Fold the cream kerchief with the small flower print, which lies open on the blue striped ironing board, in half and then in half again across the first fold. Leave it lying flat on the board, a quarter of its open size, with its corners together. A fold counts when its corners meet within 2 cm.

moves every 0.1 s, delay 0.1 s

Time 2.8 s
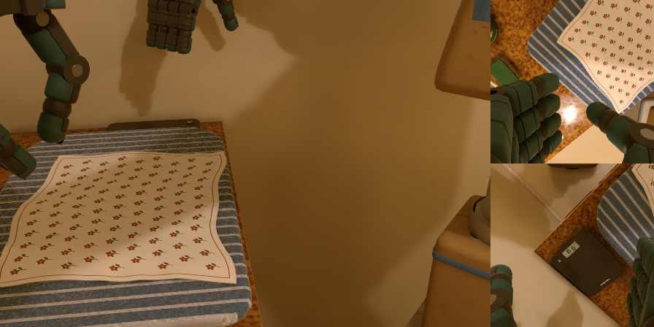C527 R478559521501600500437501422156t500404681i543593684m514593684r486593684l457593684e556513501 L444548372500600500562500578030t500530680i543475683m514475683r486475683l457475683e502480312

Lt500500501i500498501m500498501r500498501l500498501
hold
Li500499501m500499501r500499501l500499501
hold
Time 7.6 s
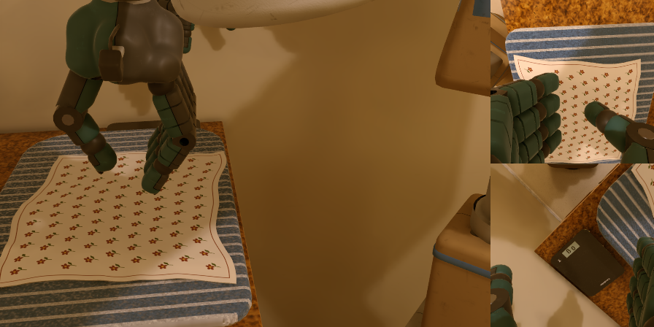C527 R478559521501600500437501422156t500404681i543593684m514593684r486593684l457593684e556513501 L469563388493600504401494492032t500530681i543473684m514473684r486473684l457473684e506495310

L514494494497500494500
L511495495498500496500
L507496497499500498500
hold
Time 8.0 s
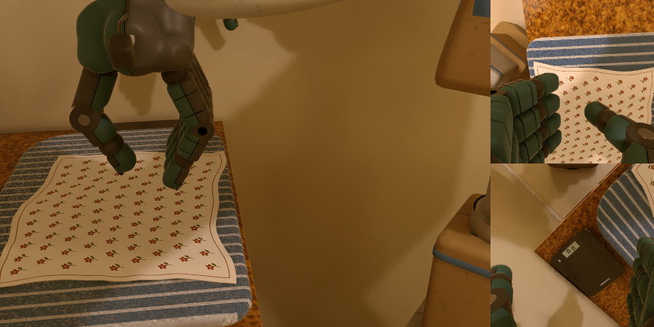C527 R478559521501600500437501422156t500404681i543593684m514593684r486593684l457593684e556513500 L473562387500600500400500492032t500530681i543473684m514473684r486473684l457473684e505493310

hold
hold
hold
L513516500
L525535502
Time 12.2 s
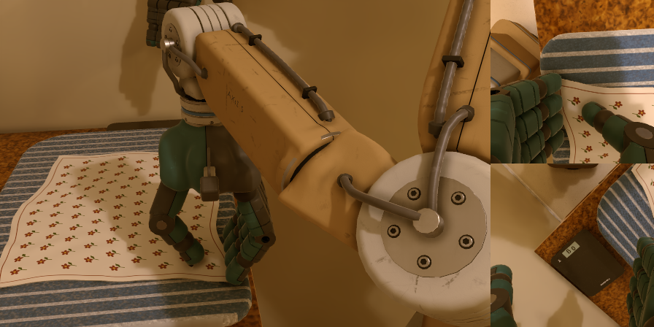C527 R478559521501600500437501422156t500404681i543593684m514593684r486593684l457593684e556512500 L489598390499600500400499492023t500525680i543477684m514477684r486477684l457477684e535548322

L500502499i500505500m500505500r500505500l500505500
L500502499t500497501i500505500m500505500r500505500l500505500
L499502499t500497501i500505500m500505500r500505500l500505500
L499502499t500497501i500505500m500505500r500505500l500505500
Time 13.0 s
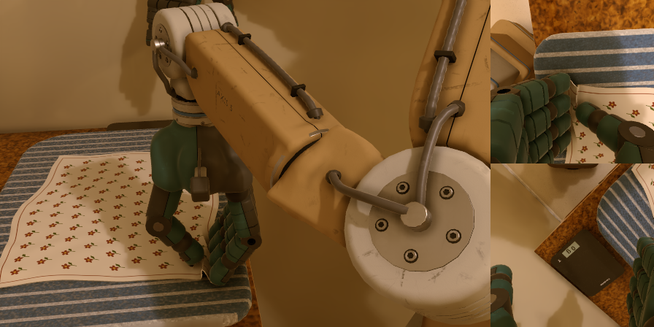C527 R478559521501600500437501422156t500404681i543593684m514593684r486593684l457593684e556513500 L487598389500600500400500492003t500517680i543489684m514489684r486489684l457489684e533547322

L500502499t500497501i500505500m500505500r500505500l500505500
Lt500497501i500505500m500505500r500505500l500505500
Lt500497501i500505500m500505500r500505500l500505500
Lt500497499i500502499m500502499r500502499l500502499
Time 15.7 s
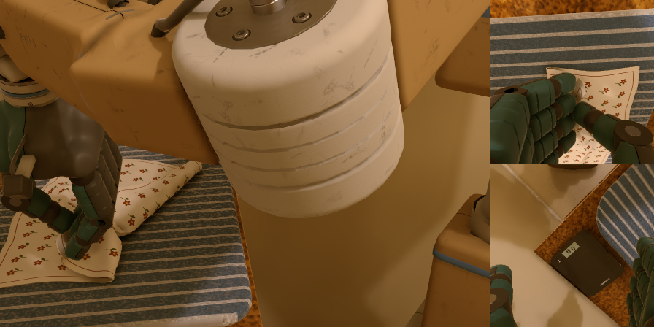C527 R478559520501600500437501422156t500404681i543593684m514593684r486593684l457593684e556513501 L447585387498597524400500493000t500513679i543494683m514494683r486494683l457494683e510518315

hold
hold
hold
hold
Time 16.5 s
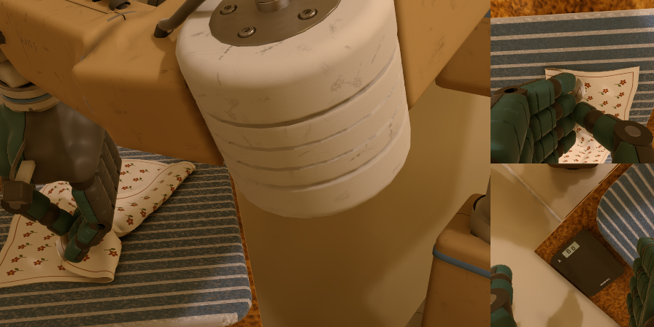C527 R478559521501600500437501422156t500404681i543593684m514593684r486593684l457593684e556513500 L447585387498597524400500492000t500513679i543494683m514494683r486494683l457494683e510518314

hold
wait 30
L499498498494500499500
L495500498487500499500
L494501499484500499500
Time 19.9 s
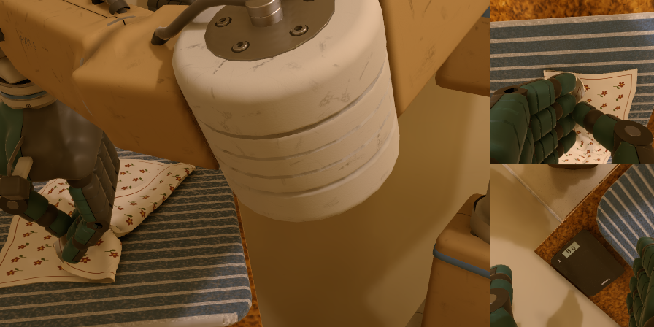C527 R478559520501600500437501422156t500404681i543593684m514593684r486593684l457593684e556513501 L446585386499599515400500493000t500513679i543494683m514494683r486494683l457494683e508523319

L495503500485500499500
L495508499490500500500
L496514498495500500500
L497514497
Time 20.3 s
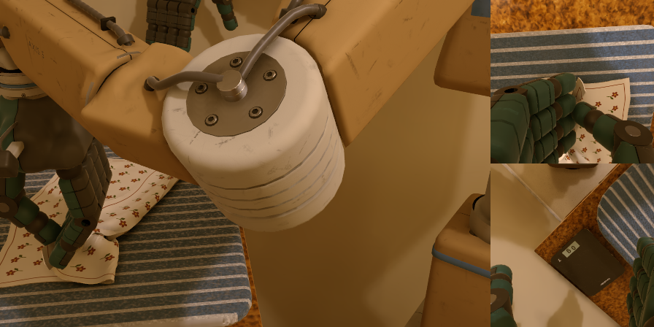C527 R478559521501600500437501422156t500404681i543593684m514593684r486593684l457593684e556514500 L442589385501600500400501492000t500513679i543494683m514494683r486494683l457494683e506533330

L498511498
L499507499
L500504500
hold
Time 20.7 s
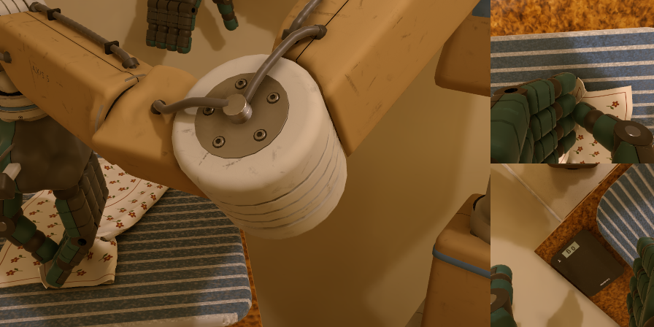C527 R478559521501600500437501422156t500404681i543593684m514593684r486593684l457593684e556513500 L441594385501600500400501493000t500513679i543494683m514494683r486494683l457494683e506535333

L501499500
hold
hold
hold
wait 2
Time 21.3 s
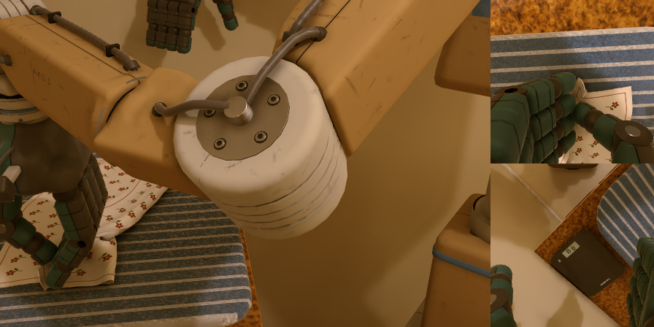C527 R478559521501600500437501422156t500404681i543593684m514593684r486593684l457593684e556513500 L441594385500600500400500492000t500513679i543494683m514494683r486494683l457494683e506536333

hold
hold
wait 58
L501497500
L497495500
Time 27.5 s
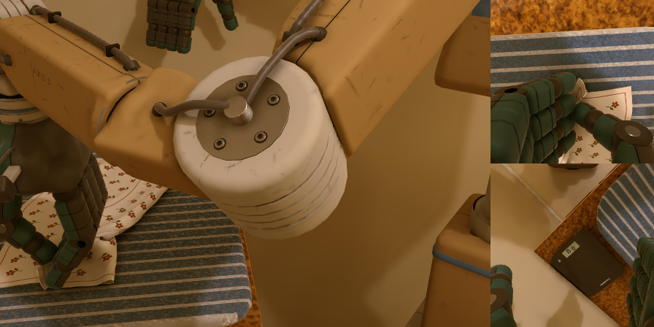C527 R478559521501600500437501422156t500404681i543593684m514593684r486593684l457593684e556513500 L441594385500600500400500492000t500513679i543494683m514494683r486494683l457494683e506536333

L493493499
L491495499
L492498499
L495499500
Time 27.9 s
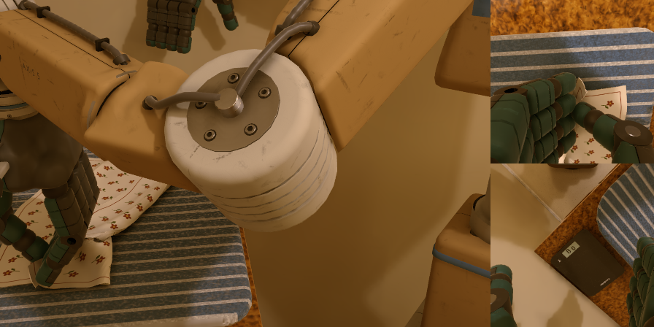C527 R478559521501600500437501422156t500404681i543593684m514593684r486593684l457593684e556513500 L437593384501600500400501493000t500513679i543494683m514494683r486494683l457494683e504535335

L498499500
L500498500
hold
hold
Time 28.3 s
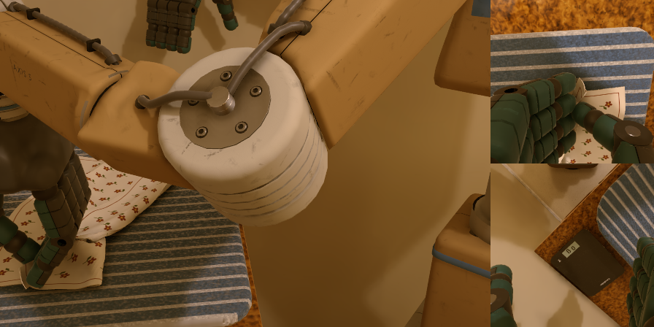C527 R478559521501600500437501422156t500404681i543593684m514593684r486593684l457593684e556514500 L436593384500600500400500492000t500513679i543494683m514494683r486494683l457494683e503535336

hold
hold
L501498500
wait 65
L500498500t500478490
L499498500t500488494i500502498m500502498r500502498l500502498
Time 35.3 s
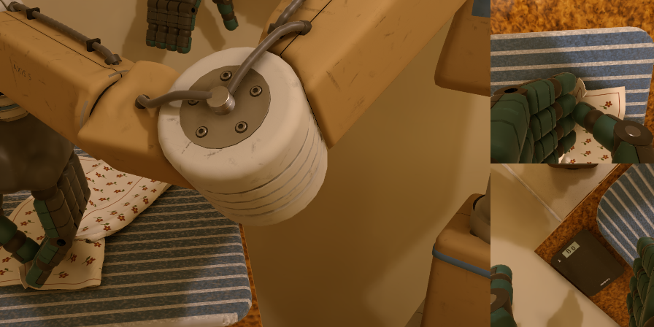C527 R478559521501600500437501422156t500404681i543593684m514593684r486593684l457593684e556513500 L435593384500600500400500492000t500513679i543494683m514494683r486494683l457494683e503535336

L498498500t500506499i500488500m500493499r500493499l500488500
L497497500t500516501i500483500m500485500r500485500l500483500
L496497500t500520502i500486500m500485500r500485500l500486500
L496498499t500516502i500485501m500484501r500485501l500486501
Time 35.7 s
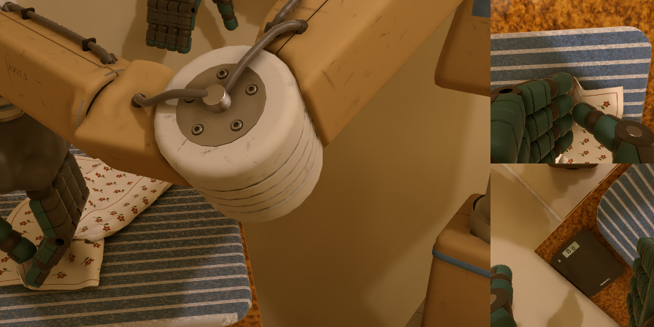C527 R478559521501600500437501422156t500404681i543593684m514593684r486593684l457593684e556513500 L433593384501600500400501492009t500519679i543484683m514484683r486484683l457484683e502535337

L495498499t500509501i500491500m500491500
L494498499
L493498499i500498500m500498500r500498500l500498500
L494496499
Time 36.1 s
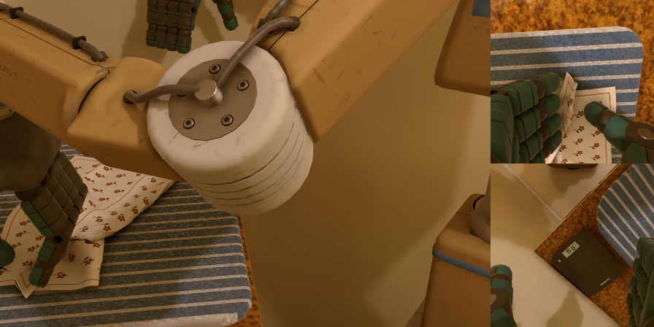C527 R478559521501600500437501422156t500404681i543593684m514593684r486593684l457593684e556514500 L430593384501600500400501492031t500530680i543473684m514473684r486473684l457473684e500534339

L496484500
L499473501500498501500
L506469506500487501500
L512472512500475500500
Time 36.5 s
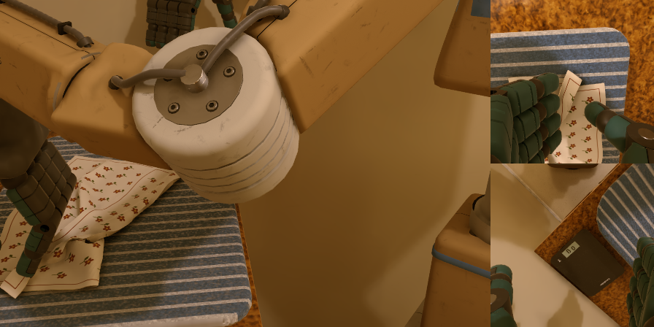C527 R478559521501600500437501422156t500404681i543593684m514593684r486593684l457593684e556514500 L429585385500600500401500484032t500530680i543473684m514473684r486473684l457473684e498530338

L516479518500465500500
L519487522500458500500
L521491523500455499500
L521492524500455499500
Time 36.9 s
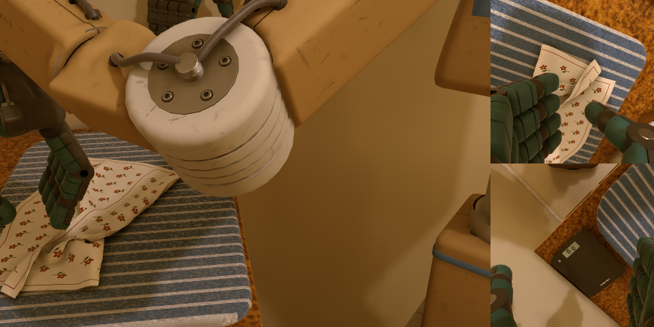C527 R478559521501600500437501422156t500404681i543593684m514593684r486593684l457593684e556513500 L435579393499600500421499438032t500530680i543473684m514473684r486473684l457473684e498532340

L521494528503455499500
L523498532505455500500
L525502536508456500500
L525504540510456501500
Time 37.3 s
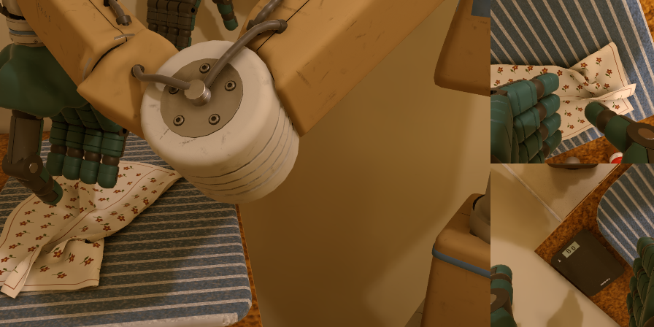C527 R478559521501600500437501422156t500404681i543593684m514593684r486593684l457593684e556513500 L445579408497600506486506401032t500530680i543473684m514473684r486473684l457473684e501539346

L525505541510456501500
L525506542510456502500
L525506543510457502500
L525506543511457502500
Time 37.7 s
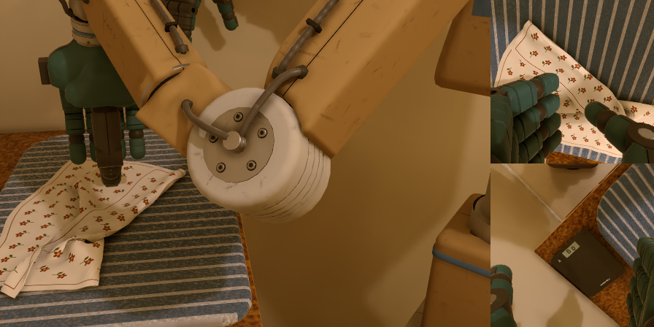C527 R478559521501600500437501422156t500404681i543593684m514593684r486593684l457593684e556513500 L454582426486598515549520415032t500530680i543473684m514473684r486473684l457473684e511553358

L525505543510456502500
L524505539509459501500
L516502525506475501500
L507500508
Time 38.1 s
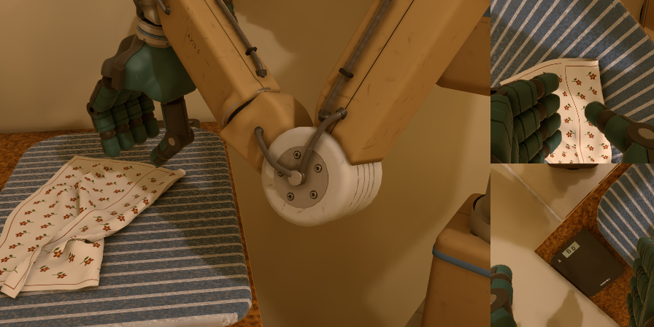C527 R478559521501600500437501422156t500404681i543593684m514593684r486593684l457593684e556513500 L463584442475595517584530455032t500530680i543473684m514473684r486473684l457473684e528565378

hold
hold
hold
hold
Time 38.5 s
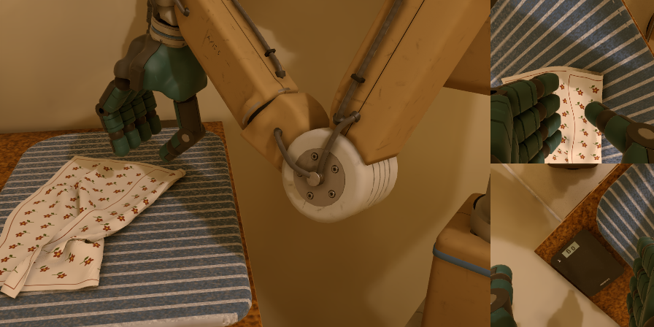C527 R478559520501600500437501422156t500404681i543593684m514593684r486593684l457593684e556513500 L463585442474595517585531457032t500530680i543473684m514473684r486473684l457473684e528565378

L503498503
L503499503
L502499501
hold
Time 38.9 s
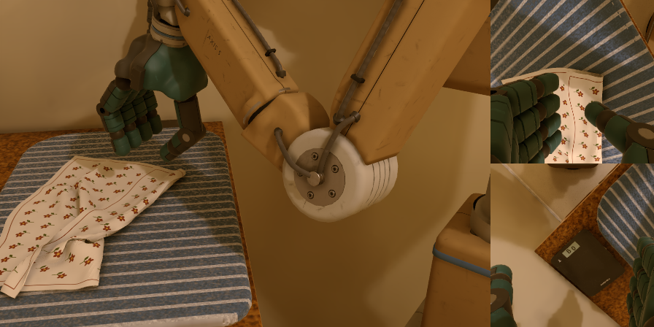C527 R478559521501600500437501422156t500404681i543593684m514593684r486593684l457593684e556513500 L463585443474595517585531456032t500530680i543473684m514473684r486473684l457473684e528565379

hold
hold
L498506500496497494500
L494513500493494488500
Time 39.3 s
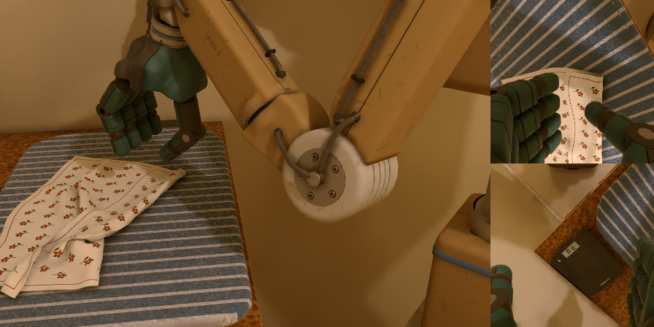C527 R478559520501600500437501422156t500404681i543593684m514593684r486593684l457593684e556513500 L462586442477596515586527457032t500530680i543473684m514473684r486473684l457473684e526564380

L491516500492493486500
L492516499492493487500
L495515499493495490500
L499513499496498493500
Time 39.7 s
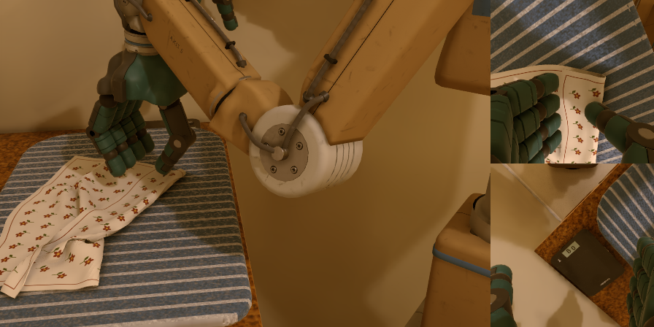C527 R477559521501600500437501422156t500404681i543593684m514593684r486593684l457593684e556513500 L459594442496600502593504464032t500530680i543473684m514473684r486473684l457473684e516559386

L502510500498499497500
L502507500499500499500
hold
hold
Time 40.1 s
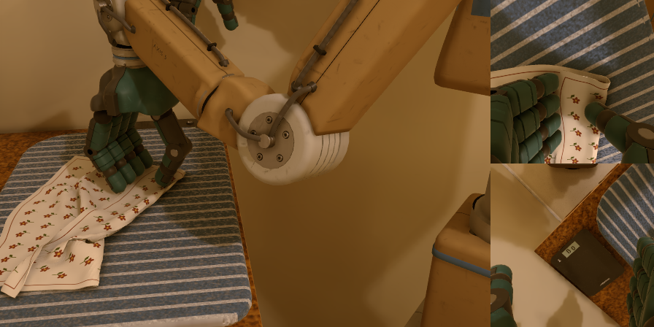C527 R478559521501600500437501422156t500404681i543593684m514593684r486593684l457593684e556514500 L459598442500600500594500465032t500530680i543473684m514473684r486473684l457473684e516558387

hold
L502500499t500495500i500505500m500505500r500505500l500505500
L503500499
L504500499501500501500i500505500m500505500r500505500l500505500
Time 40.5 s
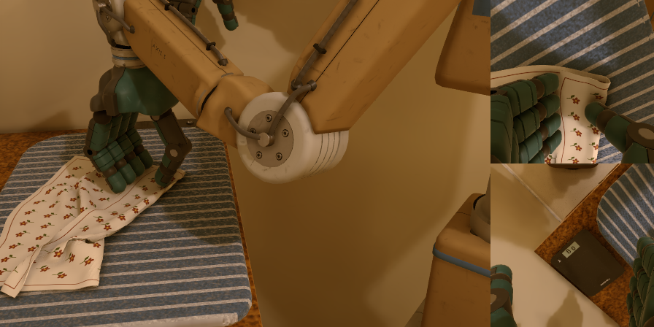C527 R478559521501600500437501422156t500404681i543593684m514593684r486593684l457593684e556513500 L459598442500600500594500465029t500529680i543475684m514475684r486475684l457475684e516558387

L504500499t500495500i500505500m500505500r500505500l500505500
L504500499t500496500i500505500m500505500r500505500l500505500
L504500499500500502500t500496500i500505500m500505500r500505500l500505500
L505500499t500496501i500505500m500505500r500505500l500505500
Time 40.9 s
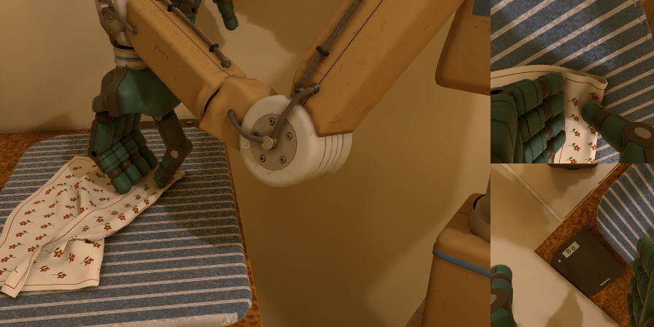C527 R478559521501600500437501422156t500404681i543593684m514593684r486593684l457593684e556513500 L460598441500600500594500465018t500524680i543481684m514481684r486481684l457481684e517559386

L505500498t500496501i500505500m500505500r500505500l500505500
L504500498501500501500t500496501i500505500m500505500r500505500l500505500
L504501499t500496500i500505500m500505500r500505500l500505500
L504501499t500496500i500505500m500505500r500505500l500505500
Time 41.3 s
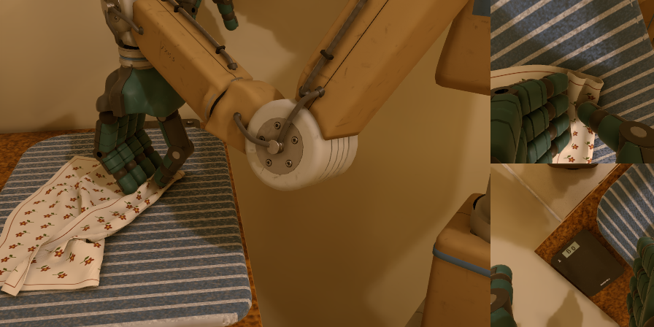C527 R478559521501600500437501422156t500404681i543593684m514593684r486593684l457593684e556513500 L461597441498600501594502465008t500520680i543486684m514486684r486486684l457486684e518560385

L504501499500500501500t500496500i500505500m500505500r500505500l500505500
L504501499t500496501i500505500m500505500r500505500l500505500
L504500499501500502500t500496501i500505500m500505500r500505500l500505500
Lt500496501i500505500m500505500r500505500l500505500
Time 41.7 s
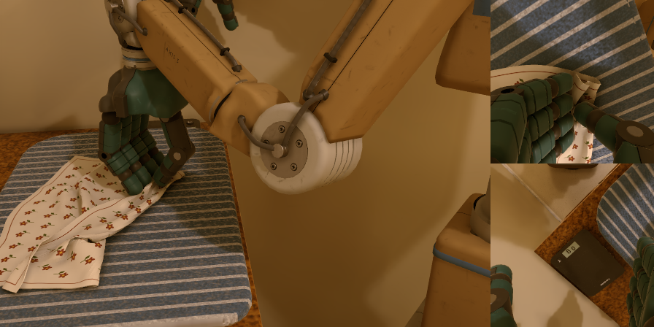C527 R478559521501600500437501422156t500404681i543593684m514593684r486593684l457593684e556513500 L462598441497600501593503465000t500515680i543492684m514492684r486492684l457492684e520561385

L503501499t500496500i500504500m500504500r500504500l500504500
Lt500495498i500503499m500503499r500503499l500503499
Lt500485494i500508497m500508497r500508497l500508497
Lt500477489i500511495m500512495r500512495l500511495
Lt500475487i500512494m500512494r500512494l500512494
hold
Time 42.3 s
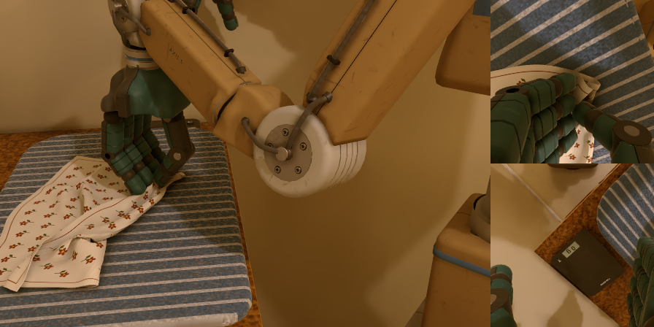C527 R478559521501600500437501422156t500404681i543593684m514593684r486593684l457593684e556513500 L462597441496600502593504465000t500513680i543494684m514494684r486494684l457495684e520561385

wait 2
L502497499502500503500
L502492498505500507500
L502487498507499510500
L502484499507499511500
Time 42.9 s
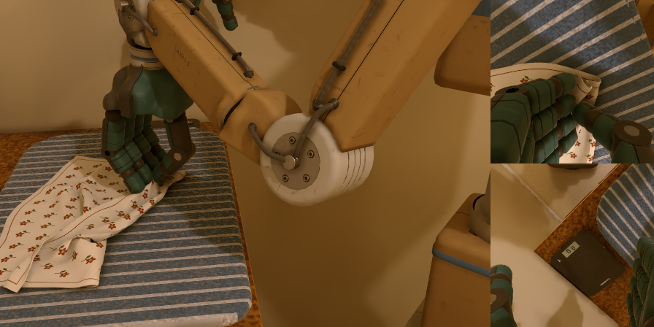C527 R478559521501600500437501422156t500404681i543593684m514593684r486593684l457593684e556513500 L462595440488599508593514466000t500513680i543494684m514494684r486494684l457495684e524563381

L500481502506499509500
L499480504504498506500
L498483503503498503500
L498489502502498502500
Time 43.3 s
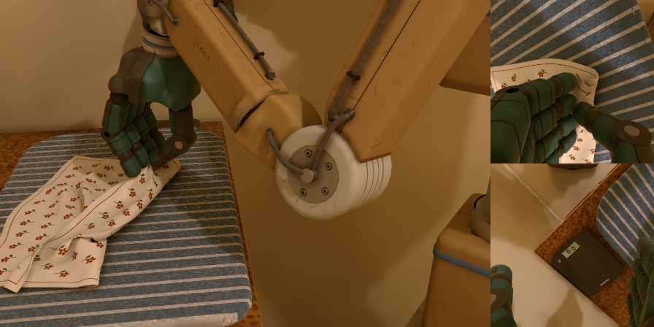C527 R478559521501600500437501422156t500404681i543593684m514593684r486593684l457593684e556513500 L461588441478596514592526469000t500513680i543495684m514494684r486494684l457495684e525564378

L500494501
hold
hold
L502498500
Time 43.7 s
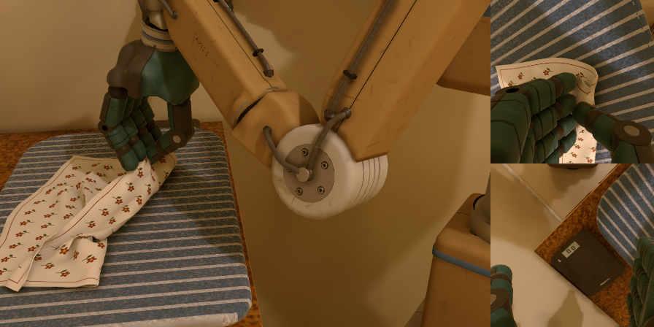C527 R478559521501600500437501422156t500404681i543593684m514593684r486593684l457593684e556513500 L460586441477596515592527471000t500513680i543495684m514494684r486494684l457495684e525564378

hold
hold
L501498499
L501498499
L501498499
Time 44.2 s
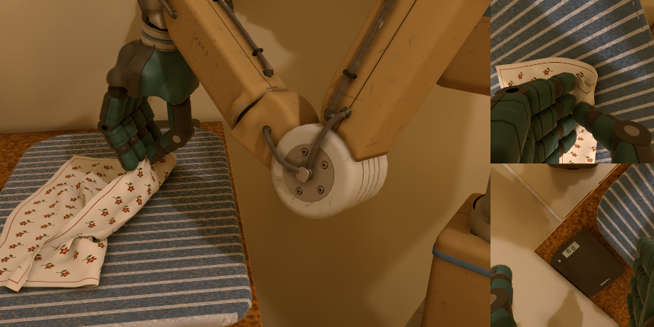C527 R478559521501600500437501422156t500404681i543593684m514593684r486593684l457593684e556513500 L460586441477596515592527470000t500513680i543495684m514494684r486494684l457495684e525564378

hold
hold
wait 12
L500491502502499502500
L498483503504498504500
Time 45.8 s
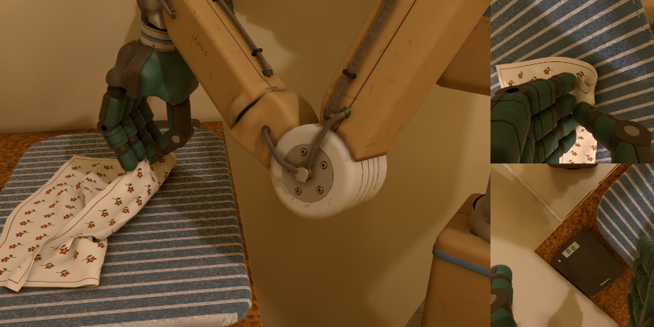C527 R478559521501600500437501422156t500404681i543593684m514593684r486593684l457593684e556513500 L460585441476596515592528471000t500513680i543495684m514494684r486494684l457495684e525563378

L493478505504496504500
L487478508503495503500
L479485510500495499500
L473495510497496494500
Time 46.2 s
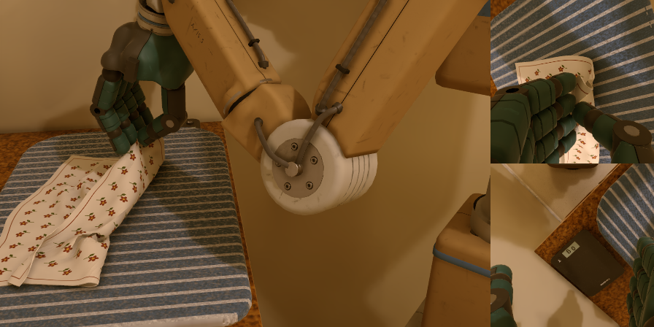C527 R478559521501600500437501422156t500404681i543593684m514593684r486593684l457593684e556513500 L454578444472594517592532478000t500513680i543495684m514494684r486494684l457495684e518560380

L472503509495497490500
L474508508494497489500
L479509506494497490500
L485508505495498492500
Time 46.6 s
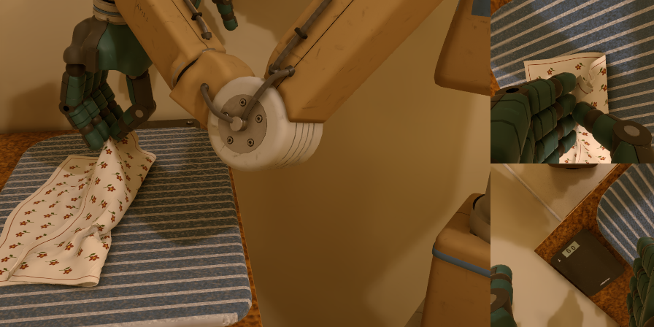C527 R478559521501600500437501422156t500404681i543593684m514593684r486593684l457593684e556514500 L443581448485599509597516481000t500513680i543495684m514494684r486494684l457495684e504550388

L491505503496499494500
L496503502498500496500
L499500501499500499500
hold
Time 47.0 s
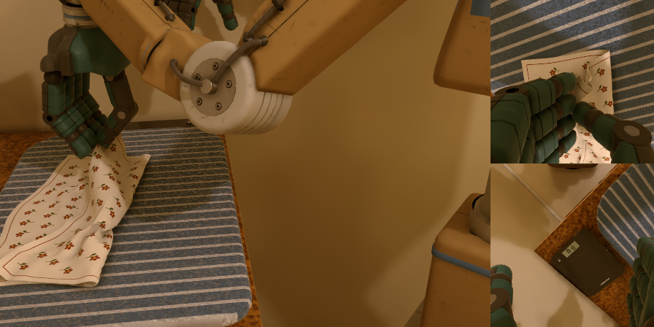C527 R478559521501600500437501422156t500404681i543593684m514593684r486593684l457593684e556514500 L438584449495600504598506482000t500513680i543495684m514494684r486494684l457495684e500545392

hold
hold
L494503502499496499500
L487507503498492497500
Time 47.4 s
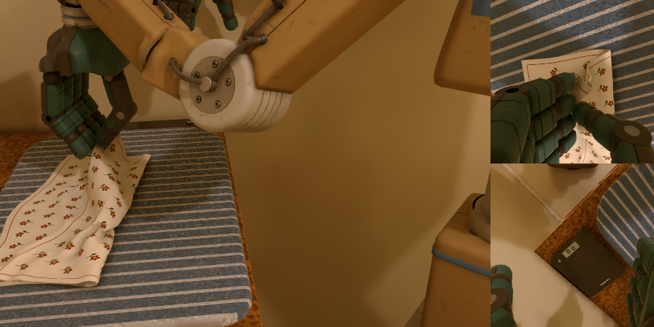C527 R478559521501600500437501422156t500404681i543593684m514593684r486593684l457593684e556514500 L438584449494600503598506482000t500513680i543495684m514494684r486494684l457495684e499545393

L484508504498490496500
L485508504498491496500
L490511503499494498500
L495512502500496501500
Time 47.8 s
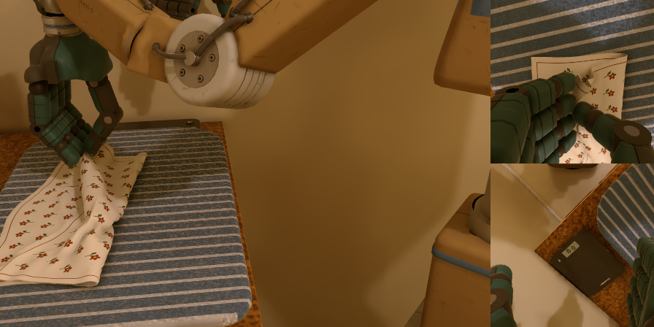C527 R478559521501600500437501422156t500404681i543593684m514593684r486593684l457593684e556514500 L430589450501600500600499495000t500513680i543495684m514494684r486495684l457495684e495538399

L499511501
L501508501500499501500
L501505501
L500503501501499501500
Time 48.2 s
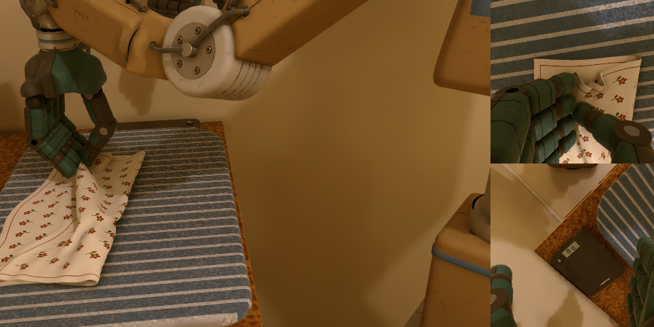C527 R478559521501600500437501422156t500404681i543593684m514593684r486593684l457593684e556514500 L429594451500600500600500498000t500513680i543495684m514495684r486495684l457495684e495538400

hold
hold
hold
hold
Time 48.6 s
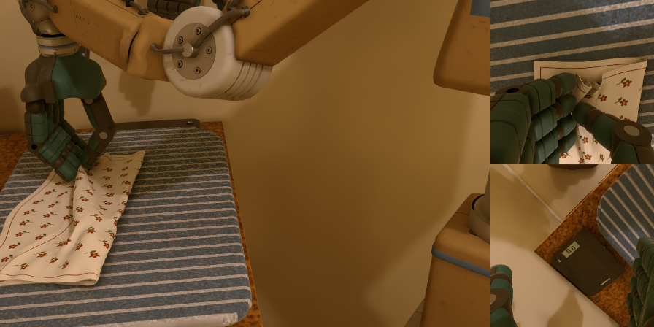C527 R478559521501600500437501422156t500404681i543593684m514593684r486593684l457593684e556514500 L429595451500600500600500499000t500513680i543495684m514495684r486495684l457495684e495538400

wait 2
L501498500i500511495m500511495r500511495l500511495
L500499500500500502500t500486492i500502497m500502497r500502497l500502497
L499499499t500506498i500488499m500489499r500489499l500488499
L500499499500500502500t500517500i500476500m500481501r500481501l500476500
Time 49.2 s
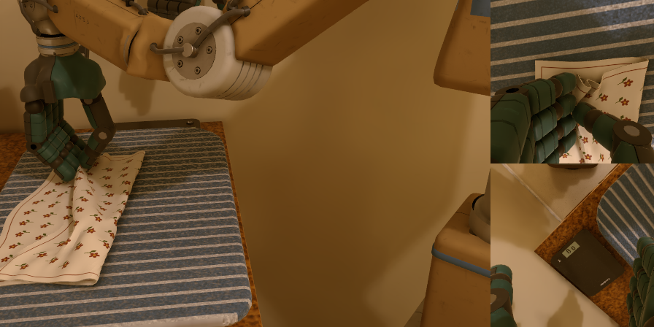C527 R478559521501600500437501422156t500404681i543593684m514593684r486593684l457593684e556514500 L428596451498600500600502499000t500513680i543493684m514493684r486493684l457493684e496539400

L499498500500500503500t500523501m500475500r500475500
L499499501500500503500m500483500r500483500
L499499500500500503500t500512501i500491500l500491500
L500499500
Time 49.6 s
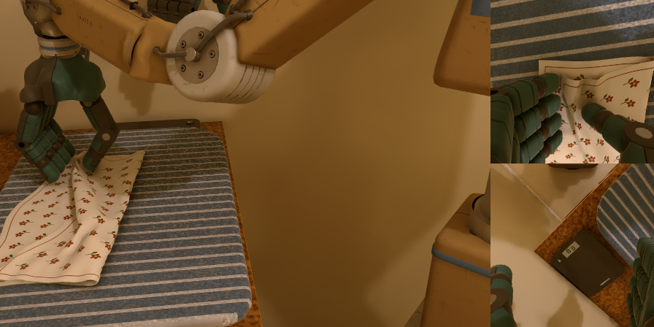C527 R478559521501600500437501422156t500404681i543593684m514593684r486593684l457593684e556514500 L426596451495600500600505499034t500531680i543471684m514471684r486471684l457471684e496539400

L500499500500500502500
L499499500500500503500
L499499499500500503500
L500498499500500503500
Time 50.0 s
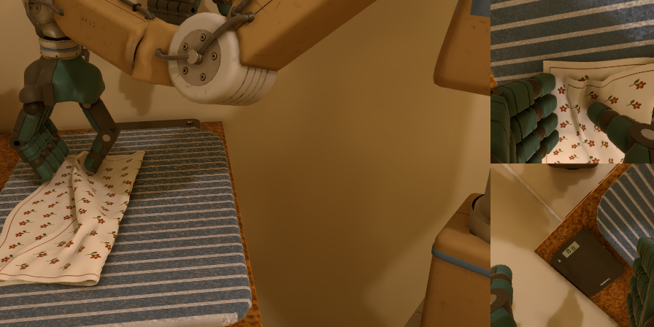C527 R478559521501600500437501422156t500404681i543593684m514593684r486593684l457593684e556514500 L425597451491600500600509499040t500534680i543469684m514469684r486469684l457469684e497540399

L500497500
L500497500500500502500
L500497500500500503500
L501496500
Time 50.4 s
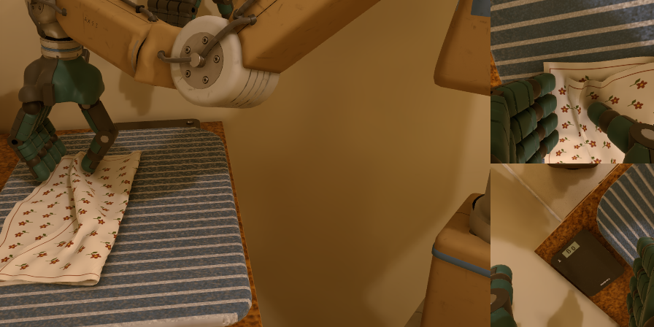C527 R478559521501600500437501422156t500404681i543593684m514593684r486593684l457593684e556514500 L424596451488599500599512499040t500534680i543469684m514469684r486469684l457469684e498541399

L501490500500500498500
L501484499500500494500
L503479495500500491500
L505477490500500491500
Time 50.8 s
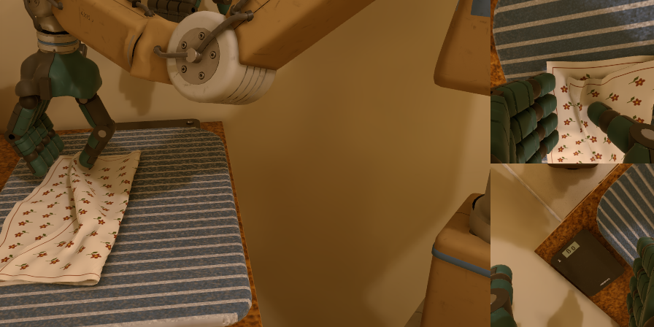C527 R478559521501600500437501422156t500404681i543593684m514593684r486593684l457593684e556514500 L424591450495600500600505499040t500534680i543469684m514469684r486469684l457469684e494537399

L508479481500500494500
L511482475
L512487475
L510490481
